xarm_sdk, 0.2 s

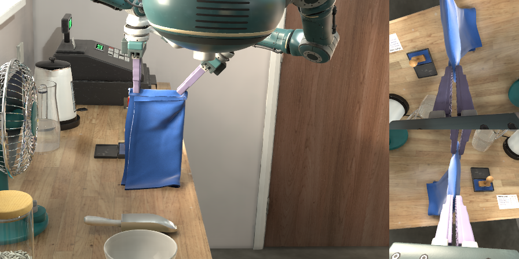R 370 23 269, 18 62 -76, 98 -15 11, 4. L 389 145 265, 9 -1 -100, -99 15 -9, 6. Camera -1272 170 697, 94 -11 -31, -10 -99 5
right.set_servo_cartesian([370.2, 23.2, 268.7, 171.4, -39.7, 86.8])
right.set_gripper_position(44)
left.set_servo_cartesian([388.8, 145.2, 265.3, -175.0, 0.0, -98.5])
left.set_gripper_position(61)

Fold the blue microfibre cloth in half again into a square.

right.set_servo_cartesian([369.1, 23.3, 302.7, 175.6, -40.1, 82.6])
right.set_gripper_position(4)
left.set_servo_cartesian([390.3, 145.2, 298.3, -175.7, -0.1, -100.0])
left.set_gripper_position(0)
